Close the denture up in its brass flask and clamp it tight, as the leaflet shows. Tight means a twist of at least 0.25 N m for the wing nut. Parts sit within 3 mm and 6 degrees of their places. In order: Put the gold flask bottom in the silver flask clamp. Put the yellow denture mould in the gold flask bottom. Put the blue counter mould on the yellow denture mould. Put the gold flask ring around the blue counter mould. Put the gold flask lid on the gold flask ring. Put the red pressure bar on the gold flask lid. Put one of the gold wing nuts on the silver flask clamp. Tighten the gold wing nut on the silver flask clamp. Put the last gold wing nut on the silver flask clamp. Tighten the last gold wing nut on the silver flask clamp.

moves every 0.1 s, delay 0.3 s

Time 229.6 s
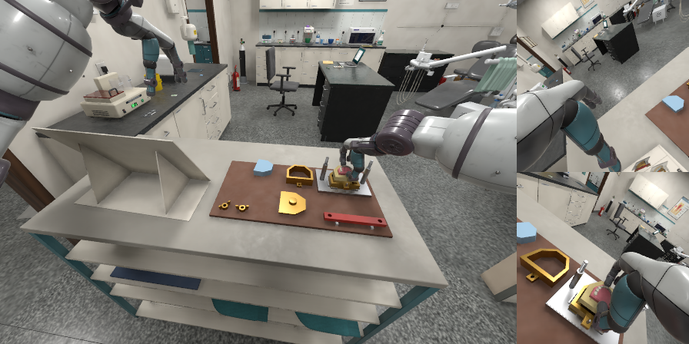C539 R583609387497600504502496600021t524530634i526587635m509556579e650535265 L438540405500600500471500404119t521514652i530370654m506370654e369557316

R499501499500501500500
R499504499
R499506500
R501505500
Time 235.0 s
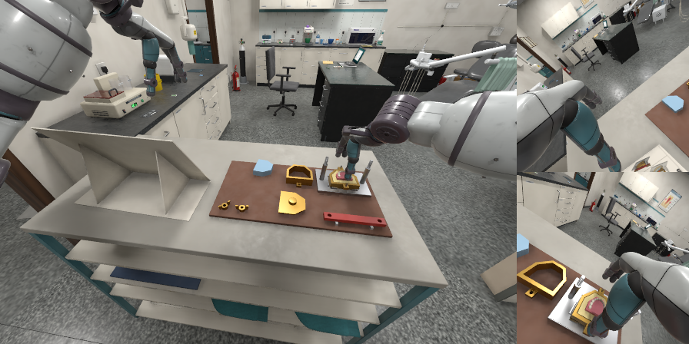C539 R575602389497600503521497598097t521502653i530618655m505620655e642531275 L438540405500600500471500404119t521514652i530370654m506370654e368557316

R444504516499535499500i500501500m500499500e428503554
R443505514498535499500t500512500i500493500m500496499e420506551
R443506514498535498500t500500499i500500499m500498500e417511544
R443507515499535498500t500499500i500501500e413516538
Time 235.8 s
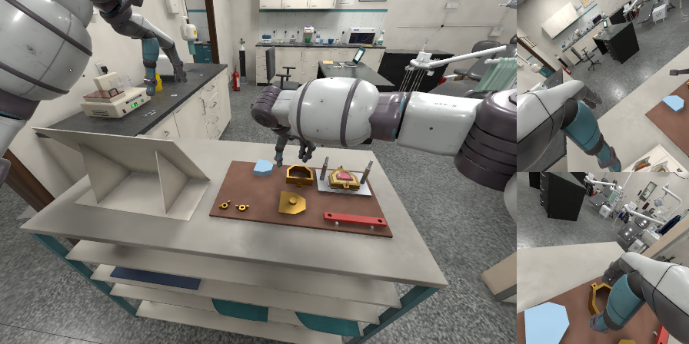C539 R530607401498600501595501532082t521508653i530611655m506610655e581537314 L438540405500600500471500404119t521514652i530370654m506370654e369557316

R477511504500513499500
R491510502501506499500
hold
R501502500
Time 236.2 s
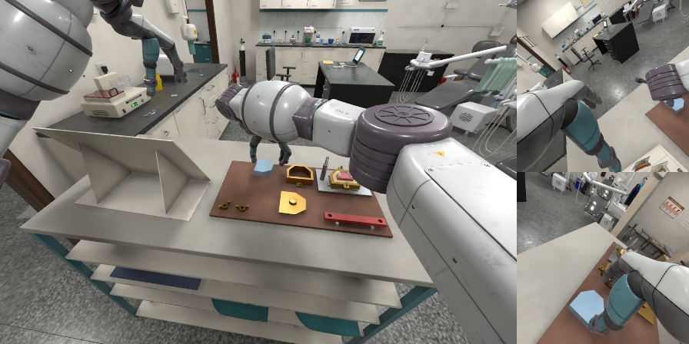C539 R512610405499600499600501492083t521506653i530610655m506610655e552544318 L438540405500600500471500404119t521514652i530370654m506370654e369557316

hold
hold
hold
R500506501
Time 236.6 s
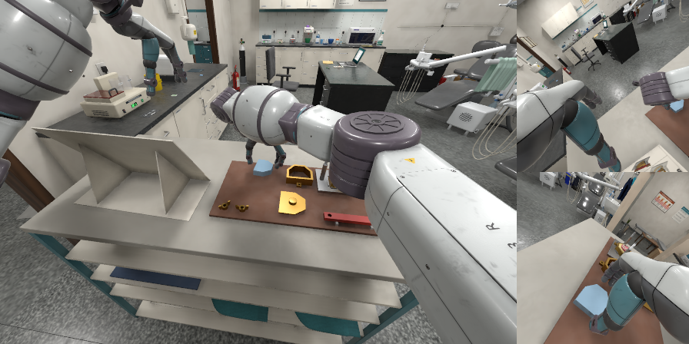C539 R510612406500600500599500489083t521506653i530610655m506610655e550546318 L438540405500600500471500404119t521514652i530370654m506370654e369557316

R501511502
R501513501
R501511501
R500507500
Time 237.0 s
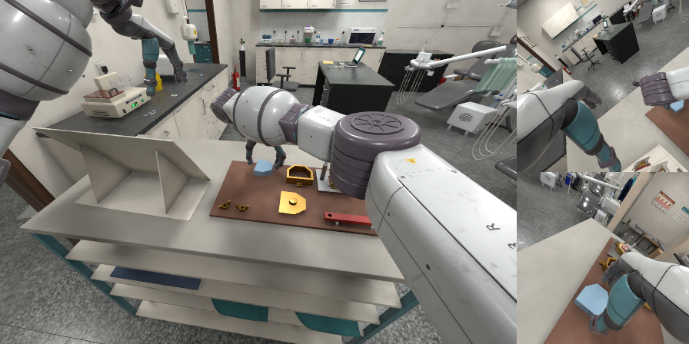C539 R511614406500600500599500489083t521506653i530610655m506610655e550547318 L438540405500600500471500404119t521514652i530370654m506370654e369557316

hold
hold
hold
Rt500501500i500499500m500498500
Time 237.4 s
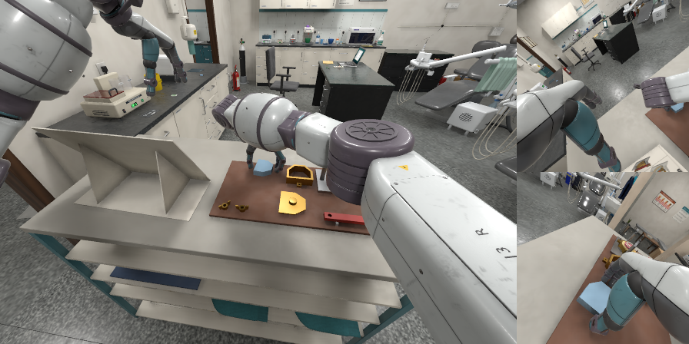C539 R511618406500600500599500489083t521506653i530610655m506610655e549549317 L438540405500600500471500404119t521514652i530370654m506370654e369557316

Rt500505500i500496500m500495500
Ri500495500
Rt500504500i500495500m500495500
Rt500504500i500495500m500495500
Rt500504500i500495500m500495500
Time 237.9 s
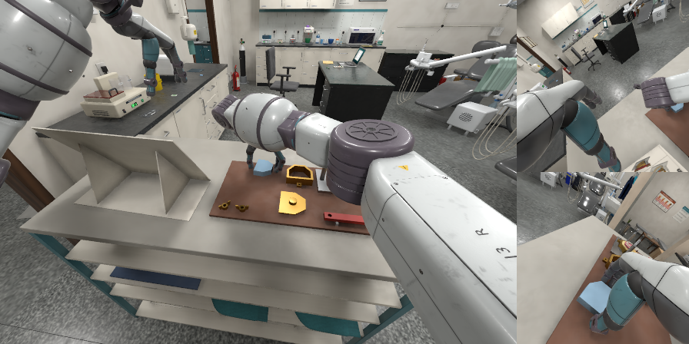C539 R511618406500600500599500489076t522510653i530606655m506606655e549549317 L438540405500600500471500404119t521514652i530370654m506370654e369557316

Rt500504500i500500499m500495500
Rt500504500i500501500m500495500
Rt500499500m500494500
Rm500499500
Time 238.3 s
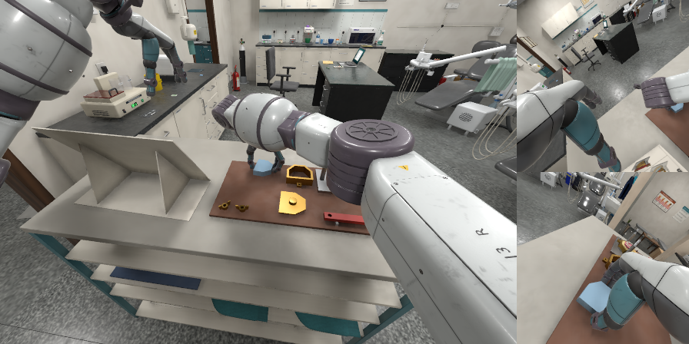C539 R511618406500600500599500489067t522514653i530602655m506600655e549549318 L438540405500600500471500404119t521514652i530370654m506370654e369557316

Rt500513499i500490500m500496499
Rt501529496i500481498m500492498
Rt502539492i500475496m501487496
Rt503537492
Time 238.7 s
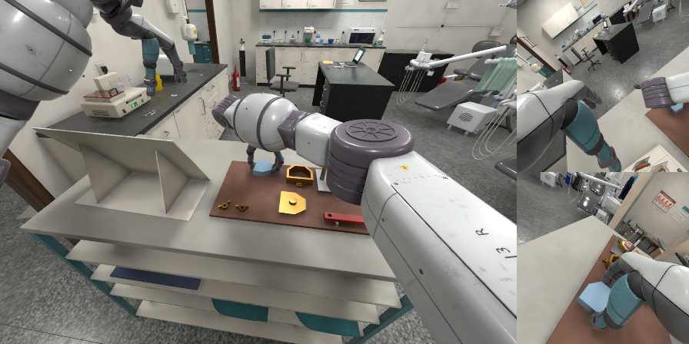C539 R511618406500600500599500489064t522514653i530601655m506597655e549549318 L438540405500600500471500404119t521514652i530370654m506370654e369557316

Rt504538491i499474495m500484496
R500498500
R501495500e500493501
R502489500
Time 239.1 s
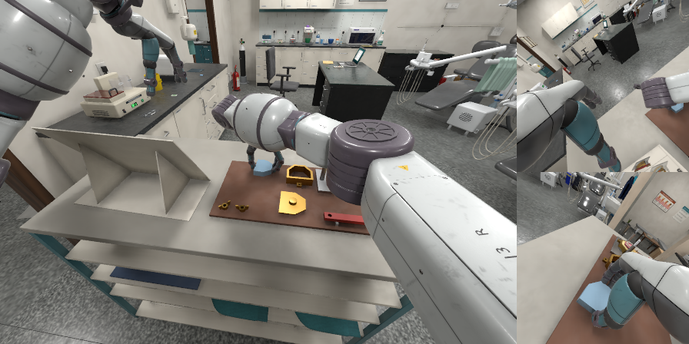C539 R511618406500600500599500489061t521517653i530600655m506597654e549549317 L438540405500600500471500404119t521514652i530370654m506370654e369557316

R505479501500498500500
R512472502500493500500
R528476507500483500500
R546485511499473500500
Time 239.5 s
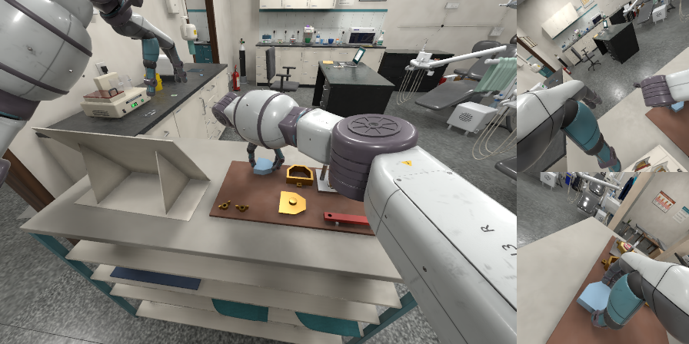C539 R512613406500600500600500490061t522517653i529599654m505596654e551545318 L438540405500600500471500404119t521514652i530370654m506370654e369557316

R558490512499468500500
R561490513500466501500
R561490513500466501500
R559490512500466501500
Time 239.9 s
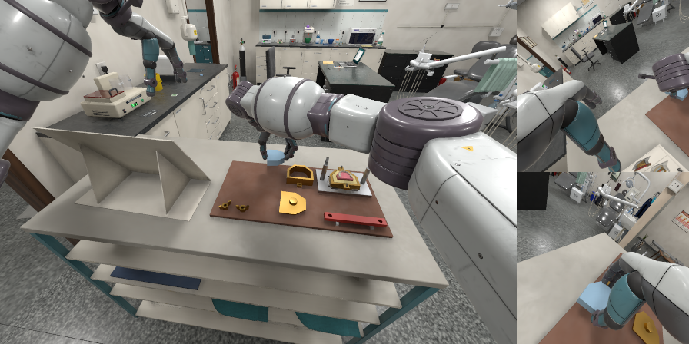C539 R528606410501600500597499525060t522517653i529599654m505596654e574538315 L438540405500600500471500404119t521514652i530370654m506370654e369557316

R559490512500466501500
R560489512501465501500
R560490509501465501500
R558490502501466501500e555502465
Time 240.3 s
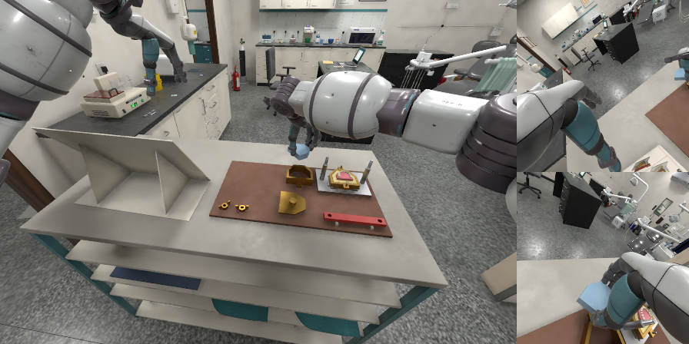C539 R554601416501600499573500569060t522517653i529599654m505596654e603535306 L438540405500600500471500404119t521514652i530370654m506370654e369557316

R550492485501468502500e556501459
R539492467501470502500e558502451
R524495451501476501500e553503450
R511498442500483501500e545502452
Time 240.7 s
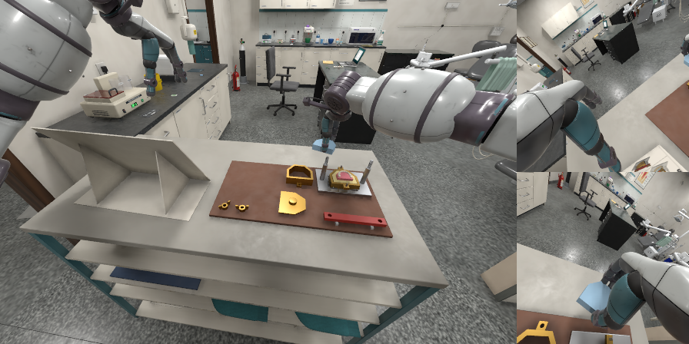C539 R577597416501600499531500595060t522517653i529599654m505596654e626535290 L438540405500600500471500404119t521514652i530370654m506370654e369557316

R503505444499487501500e536502457
R501510453499490501500t502538491
R500518472498494501500
R500520490
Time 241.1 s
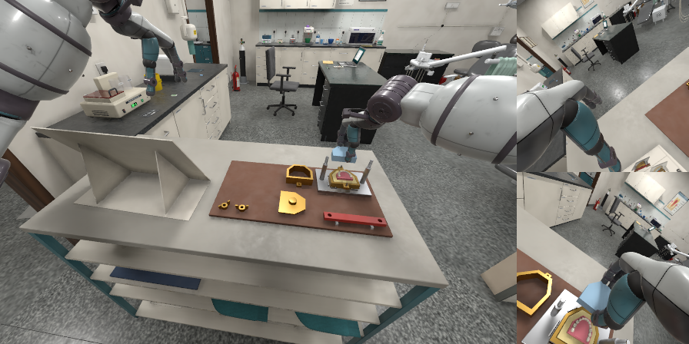C539 R583596394501600501503499600060t522517653i529599654m505596654e646535271 L438540405500600500471500404119t521514652i530370654m506370654e369557316

R499514499
hold
hold
hold
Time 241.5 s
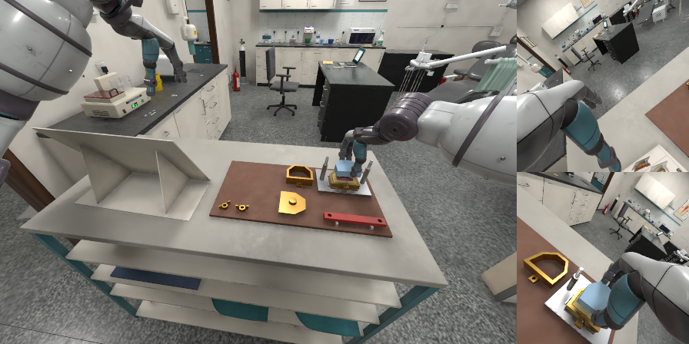C539 R583603386500600500498500600060t521517653i529599654m505596654e650539265 L438540405500600500471500404119t521514652i530370654m506370654e369557316

hold
hold
R501501501500502501500
R501502502500503502500
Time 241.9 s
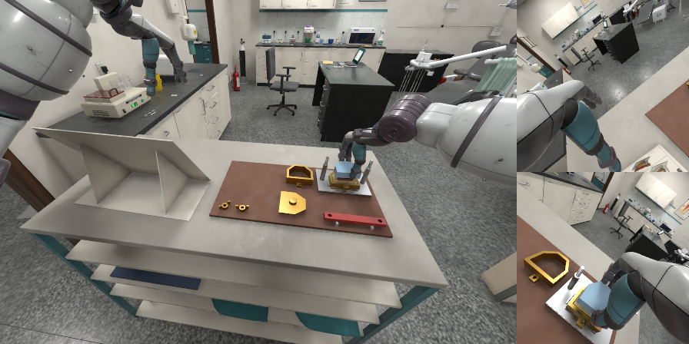C539 R583603386500600500498500600060t521517653i529599654m505596654e650539265 L438540405500600500471500404119t521514652i530370654m506370654e369557316

R501502501
R500502500
R500506499
R499511500
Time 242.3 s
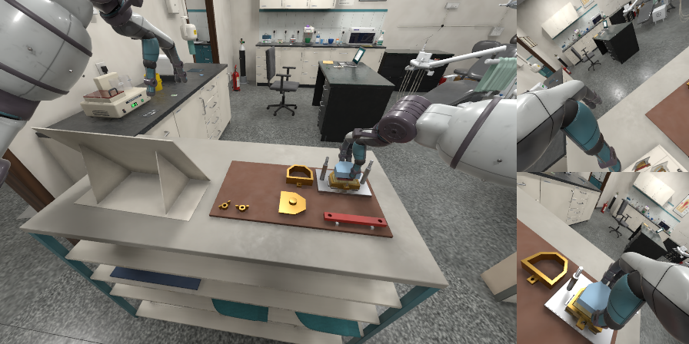C539 R584604387498600500500500600060t521517653i529599654m505596654e650540265 L438540405500600500471500404119t521514652i530370654m506370654e369557316

R499512500e500502500
R500510500
R500505500
hold
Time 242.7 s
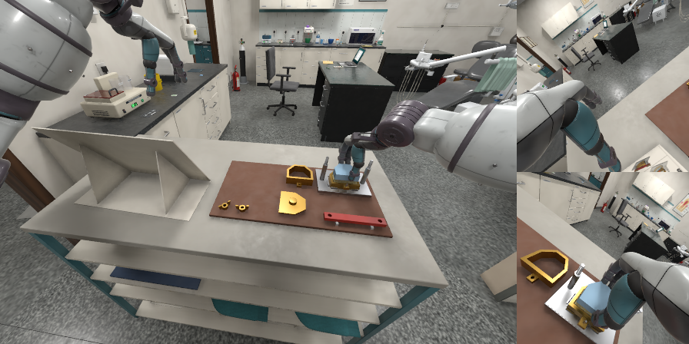C539 R583608387498600500500500600060t521517653i529599654m505596654e650541266 L438540405500600500471500404119t521514652i530370654m506370654e369557316

hold
hold
Rt501529495i500481498m501489498
Rt500510499i500494499m500496499
R500500500t500499500i500501500m499500500
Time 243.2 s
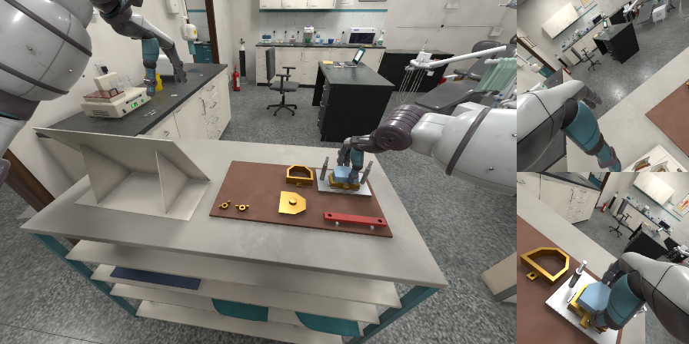C539 R584609387498600500500500600061t521517653i529599655m505597655e650541266 L438540405500600500471500404119t521514652i530370654m506370654e369557316

Rm500501500
Ri500501500
Rt501500500m500501500
Rt500498500i500503500m500503500
Rt500494500i500507500m500507500
Rt500493500i500508500m501508500
Rt500496500i500504500
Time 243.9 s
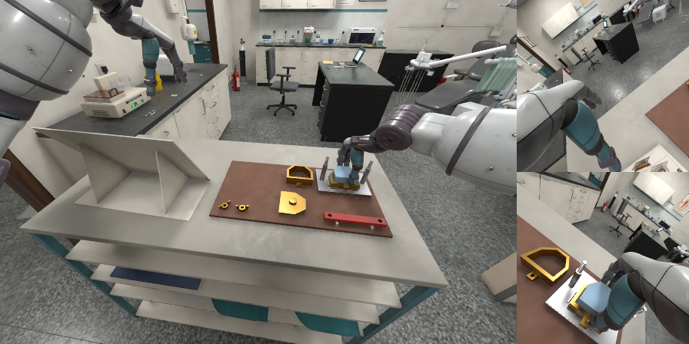C539 R584609387498600500500500600067t521514653i529602654m505599655e650541266 L438540405500600500471500404119t521514652i530370654m506370654e369557316

R499498500t500499500i501500500
R497490500t500501500i501498500
R491481501i500498500
R473482506t500501500
